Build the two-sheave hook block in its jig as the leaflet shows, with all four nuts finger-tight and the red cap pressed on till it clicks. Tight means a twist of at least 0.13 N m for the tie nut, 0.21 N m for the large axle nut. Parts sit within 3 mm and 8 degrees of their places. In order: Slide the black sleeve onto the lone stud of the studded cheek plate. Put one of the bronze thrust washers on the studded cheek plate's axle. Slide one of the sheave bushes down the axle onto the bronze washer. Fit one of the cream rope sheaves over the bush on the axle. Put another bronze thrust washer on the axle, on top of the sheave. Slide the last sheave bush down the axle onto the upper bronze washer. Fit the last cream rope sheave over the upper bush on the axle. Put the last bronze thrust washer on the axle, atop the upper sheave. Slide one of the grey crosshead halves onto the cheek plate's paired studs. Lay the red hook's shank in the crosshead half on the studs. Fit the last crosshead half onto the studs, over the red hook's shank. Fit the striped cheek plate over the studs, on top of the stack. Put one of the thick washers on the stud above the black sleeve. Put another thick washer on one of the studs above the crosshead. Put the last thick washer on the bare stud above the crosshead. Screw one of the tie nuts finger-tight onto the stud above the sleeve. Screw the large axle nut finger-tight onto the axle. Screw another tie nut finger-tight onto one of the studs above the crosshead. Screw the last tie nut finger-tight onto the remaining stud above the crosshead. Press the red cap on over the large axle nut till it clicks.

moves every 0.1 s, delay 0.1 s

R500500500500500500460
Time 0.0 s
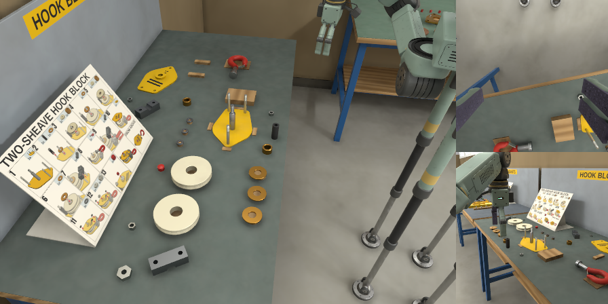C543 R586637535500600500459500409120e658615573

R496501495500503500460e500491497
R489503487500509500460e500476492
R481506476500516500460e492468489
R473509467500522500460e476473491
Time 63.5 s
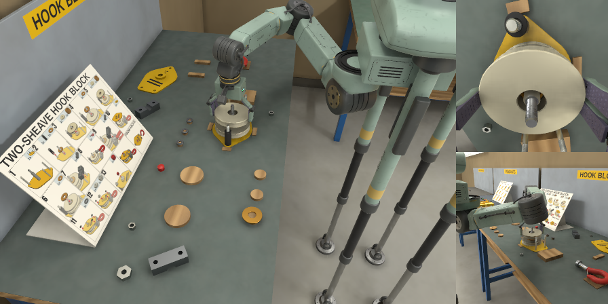C543 R505675487505599510407501537117e560618550

R501492500
R501493500499500500500
hold
hold
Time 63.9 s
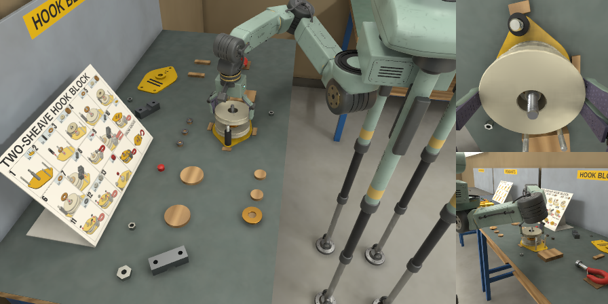C543 R505672487505599509407501537117e561617550

R499500500501500499500
R500502500503500499500
R500504500504500498500
R500505500503500498500
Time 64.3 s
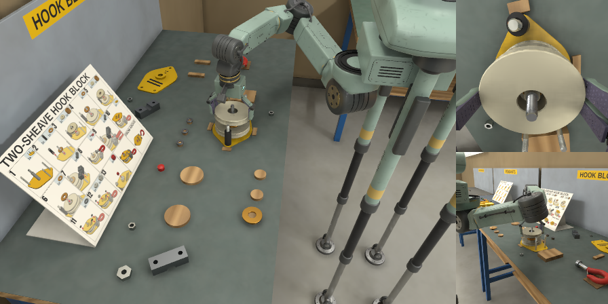C543 R505673487506599510407502537117e560617550

R500505500
R500505500
R500505500
R500505499
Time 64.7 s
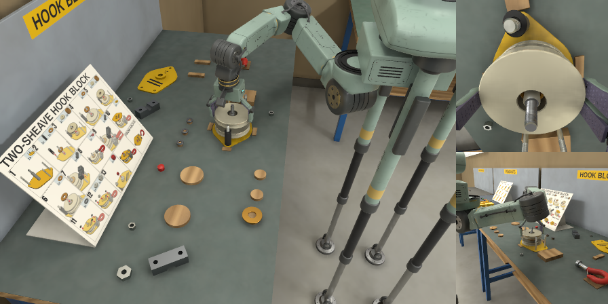C543 R505676487508599513407502538117e558617549

R500505499
R500505500
R500505500
R500505500
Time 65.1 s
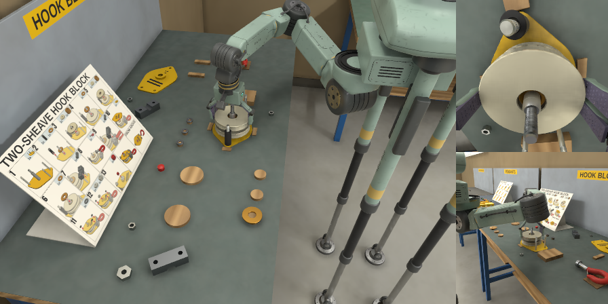C543 R505678487508599513407502537117e557618549

R501503500
R501501500501500500515
hold
R500500500500500500500
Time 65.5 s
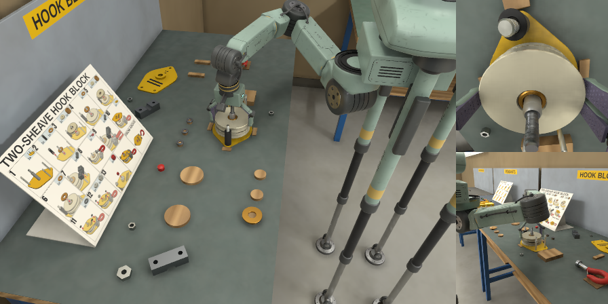C543 R505679487508599514407502537119e557618549

hold
hold
R500487500
R500473500
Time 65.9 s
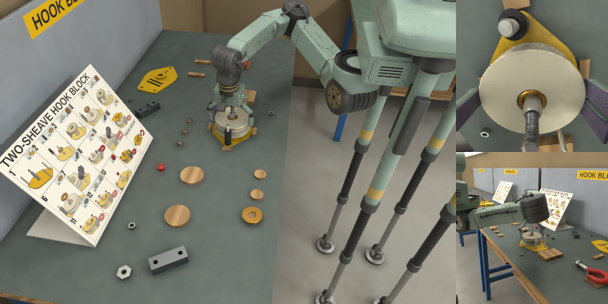C543 R505679487508599514407502537120e557618549

R500459500
R500454496500499500460
R502467478499498500460
R505485459498498501460
